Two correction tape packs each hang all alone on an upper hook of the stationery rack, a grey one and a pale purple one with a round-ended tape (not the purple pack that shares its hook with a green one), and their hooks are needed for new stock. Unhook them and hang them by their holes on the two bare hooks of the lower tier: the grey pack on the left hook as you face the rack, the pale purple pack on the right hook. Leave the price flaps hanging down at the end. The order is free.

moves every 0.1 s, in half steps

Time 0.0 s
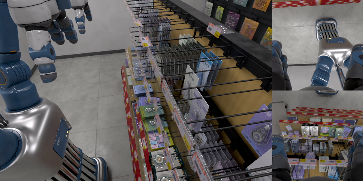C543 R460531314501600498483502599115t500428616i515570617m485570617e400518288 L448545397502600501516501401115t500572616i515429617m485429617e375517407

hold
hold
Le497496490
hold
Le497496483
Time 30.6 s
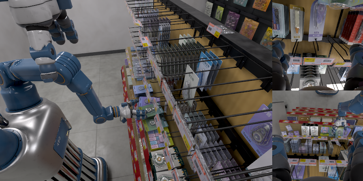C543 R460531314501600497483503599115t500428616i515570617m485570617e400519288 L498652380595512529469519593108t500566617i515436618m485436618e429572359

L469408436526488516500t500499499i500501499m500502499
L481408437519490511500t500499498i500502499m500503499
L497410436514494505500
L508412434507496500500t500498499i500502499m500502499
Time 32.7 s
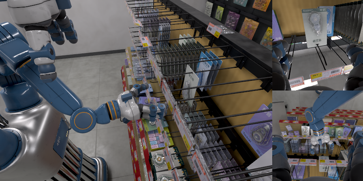C543 R460531314501600498483503599115t500428616i515570617m485570617e400518288 L509587334592505538462501592098t500561616i515441618m485440617e407544345

L573496525502498494500
L573496522502498494500
L569494524503498492500
L565492527503498492500
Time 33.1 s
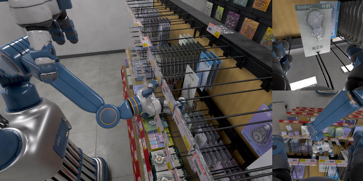C543 R460531314501600498483503599115t500428616i515570617m485570617e400518288 L527586339591500540460501591098t500561616i515441618m485440617e416554347

L560494526
L556498525500500497500
L550498526
L547498524
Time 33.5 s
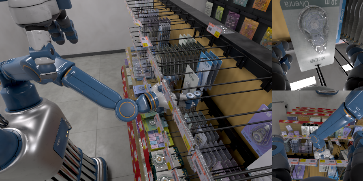C543 R460531314501600498483503599115t500428616i515570617m485570617e400518288 L539585345591497541459502591098t500561616i515441618m485440617e423565350

L539496518
L528498513
L514498508
hold
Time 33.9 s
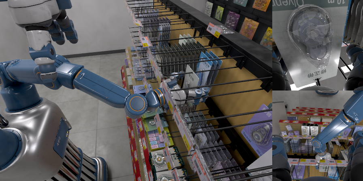C543 R460531314501600498483503599115t500428616i515570617m485570617e400518288 L546585348591497541459502591098t500561616i515441618m485440617e427572352

hold
hold
Lt500497500i500501500m500503500
Lt500495500i500504500m500505500
Lm500505500
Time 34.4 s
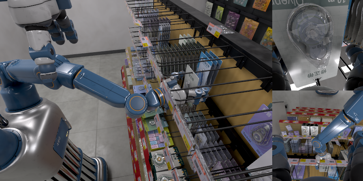C543 R460531314501600498483503599115t500428616i515570617m485570617e400518288 L546585348591497541459502591095t500560616i515441618m485442617e427572352

Lt500495500m500505500
Lt500495500i500504500m500505500
Lt500495500m500505500
Lt500495500i500504500m500505500
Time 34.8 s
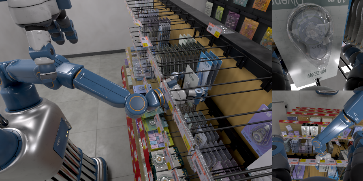C543 R460531314501600498483503599115t500428616i515570617m485570617e400518288 L546585348591497541459502591085t500554616i515446618m485448617e427572352

Lt500495500i500504500m500505500
Lt500495500i500504500m500505500
Lt500495500i500504500m500505500
Lt500495500i500504500m500505500
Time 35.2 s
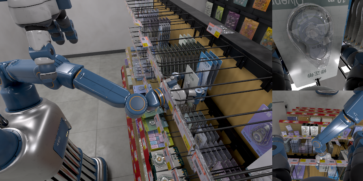C543 R460531314501600498483503599115t500428616i515570617m485570617e400518288 L546585348591497541459502591075t500549616i515449618m485453617e427572352

Lt500495500i500504500m500505500
Lt500495500i500504500m500505500
Lt500495500i500504500m500505500
Lt500501500i500505500m500499500
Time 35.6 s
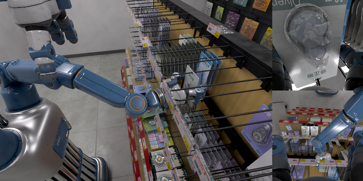C543 R460531314501600498483503599115t500428616i515570617m485570617e400518288 L546585348591497541459502591067t500545616i515454618m485457617e427572352

Lt500493499m500505500
Lt500486497i500509499m500510499
Lt500479495i500513498m500516497
hold
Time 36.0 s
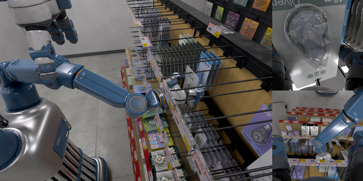C543 R460531314501600498483503599115t500428616i515570617m485570617e400518288 L546585348591497541459502591057t500541615i515460617m485463616e427572352

Lt500479494i500514498m500515497
Li500511498m500512498
Li500509499
Lt500481494m500509499
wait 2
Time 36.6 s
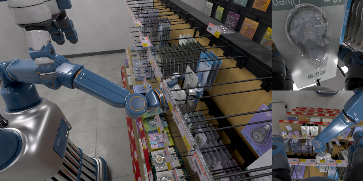C543 R460531314501600498483503599115t500428616i515570617m485570617e400518288 L546585348591497541459502591051t500539615i515465616m485467615e427572352

L480500498500500503500
L457500494501500506500
L447498492500500507500
L447496492501500508500
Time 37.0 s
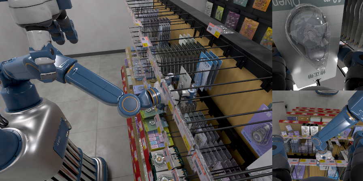C543 R460531314501600498483502599115t500428616i515570617m485570617e400518288 L539585347591500541459500591050t500539615i515465616m485467615e423562352

L449496493501500508500
L449498496500500510500
L450500494497500518500
L450500491495500524500
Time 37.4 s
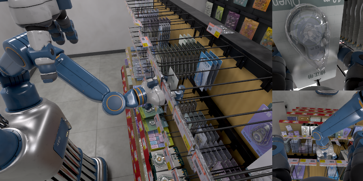C543 R460531314501600498483502599115t500428616i515570617m485570617e400518288 L528585346591509540460496592050t500538615i515465616m485467615e416549352

L454498492497500525500
L463496493498500520500
L472492497497498515500
L477490498497498510500
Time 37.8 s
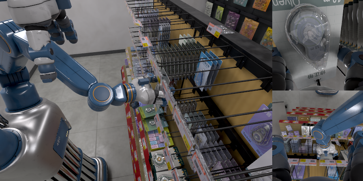C543 R460531314501600498483502599115t500428616i515570617m485570617e400518288 L519584344589523540461493592050t500538615i515465616m485467615e411541355

L478488499
L480490498
L484492498
L487496498501500498500
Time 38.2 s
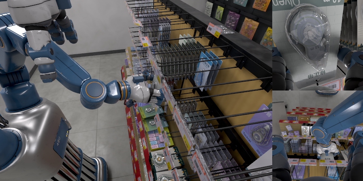C543 R460531314501600498483503599115t500428616i515570617m485570617e400518288 L516582344588525540461492592050t500538615i515465616m485467615e408538356

hold
hold
hold
hold
L500516500499500494500
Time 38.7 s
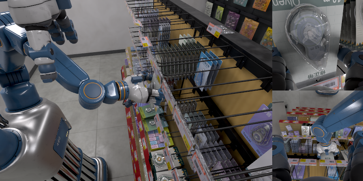C543 R460531314501600498483503599115t500428616i515570617m485570617e400518288 L514582344588524540461492592050t500538615i515465616m485467615e407537356

L500532497501500491500
L500532497502500494500
L497522498
L487516498
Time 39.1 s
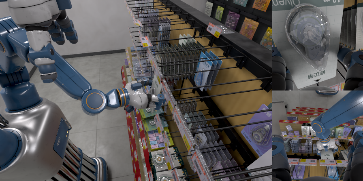C543 R460531314501600498483502599115t500428616i515570617m485570617e400518288 L515587344589520540460493591050t500538615i515465616m485467615e409540354

L477514498
L461518506
L449530520t500482494i501505500
L453544538500502500500
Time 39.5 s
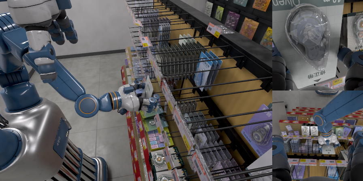C543 R460531314501600498483502599115t500428616i515570617m485570617e400518288 L507593345589520540460493592050t500538615i515465616m485467615e406537354

L466556552500506500500
L476566564500508500500
L480572569499508502500
L482574573500508503500
